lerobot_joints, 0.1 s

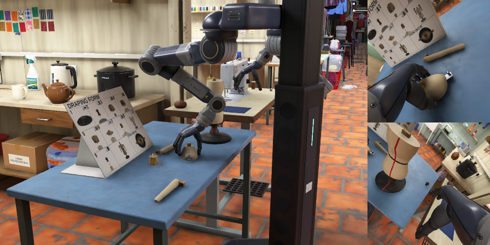R joints 106 48 -69 123 78 -93 -24, 330 -331 221, 0 0 -100, 86 50 0, 96, tips 15 -12 123, 21 106 124, 4 106 125, -13 106 122, -28 105 102. L joints 6 77 -147 119 -139 90 -1, 280 154 19, 0 0 -100, -75 -66 0, 63, tips 15 -7 125, 21 -85 126, 4 -84 126, -13 -80 122, -28 -83 109. Torso joints 548. Base. Camera -770 1260 520, 68 -70 -24, -72 -70 -1
{"right_j1.pos": 106.2, "right_j2.pos": 48.5, "right_j3.pos": -69.3, "right_j4.pos": 123.5, "right_j5.pos": 78.0, "right_j6.pos": -92.8, "right_j7.pos": -24.4, "right_grip.pos": 100, "right_thumb_x.pos": 15.0, "right_thumb_y.pos": -12.1, "right_thumb_z.pos": 123.0, "right_index_x.pos": 21.2, "right_index_y.pos": 105.9, "right_index_z.pos": 124.1, "right_middle_x.pos": 3.8, "right_middle_y.pos": 106.3, "right_middle_z.pos": 125.3, "right_ring_x.pos": -12.8, "right_ring_y.pos": 106.4, "right_ring_z.pos": 121.6, "right_little_x.pos": -28.1, "right_little_y.pos": 104.8, "right_little_z.pos": 102.0, "left_j1.pos": 5.6, "left_j2.pos": 76.8, "left_j3.pos": -146.7, "left_j4.pos": 118.5, "left_j5.pos": -138.7, "left_j6.pos": 89.9, "left_j7.pos": -1.2, "left_grip.pos": 66, "left_thumb_x.pos": 15.1, "left_thumb_y.pos": -6.7, "left_thumb_z.pos": 124.6, "left_index_x.pos": 21.0, "left_index_y.pos": -85.1, "left_index_z.pos": 125.6, "left_middle_x.pos": 4.2, "left_middle_y.pos": -84.1, "left_middle_z.pos": 125.7, "left_ring_x.pos": -12.7, "left_ring_y.pos": -80.4, "left_ring_z.pos": 121.7, "left_little_x.pos": -27.8, "left_little_y.pos": -83.2, "left_little_z.pos": 109.3, "t1.pos": 548.0, "forward.pos": 0.0, "left.pos": 0.0, "turn_left.pos": 0.0}

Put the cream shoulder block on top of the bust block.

{"right_j1.pos": 106.2, "right_j2.pos": 48.4, "right_j3.pos": -69.3, "right_j4.pos": 123.5, "right_j5.pos": 78.0, "right_j6.pos": -92.8, "right_j7.pos": -24.4, "right_grip.pos": 100, "right_thumb_x.pos": 15.0, "right_thumb_y.pos": -11.7, "right_thumb_z.pos": 123.6, "right_index_x.pos": 21.0, "right_index_y.pos": 105.7, "right_index_z.pos": 124.8, "right_middle_x.pos": 3.8, "right_middle_y.pos": 106.4, "right_middle_z.pos": 125.3, "right_ring_x.pos": -12.8, "right_ring_y.pos": 106.5, "right_ring_z.pos": 121.5, "right_little_x.pos": -28.1, "right_little_y.pos": 105.0, "right_little_z.pos": 102.1, "left_j1.pos": 6.5, "left_j2.pos": 78.5, "left_j3.pos": -142.6, "left_j4.pos": 120.1, "left_j5.pos": -133.8, "left_j6.pos": 92.2, "left_j7.pos": -0.6, "left_grip.pos": 48, "left_thumb_x.pos": 16.1, "left_thumb_y.pos": -28.0, "left_thumb_z.pos": 122.6, "left_index_x.pos": 20.9, "left_index_y.pos": -78.8, "left_index_z.pos": 125.2, "left_middle_x.pos": 4.2, "left_middle_y.pos": -82.8, "left_middle_z.pos": 124.8, "left_ring_x.pos": -12.7, "left_ring_y.pos": -82.1, "left_ring_z.pos": 121.8, "left_little_x.pos": -27.9, "left_little_y.pos": -83.0, "left_little_z.pos": 109.3, "t1.pos": 548.1, "forward.pos": 0.1, "left.pos": 0.1, "turn_left.pos": 0.0}
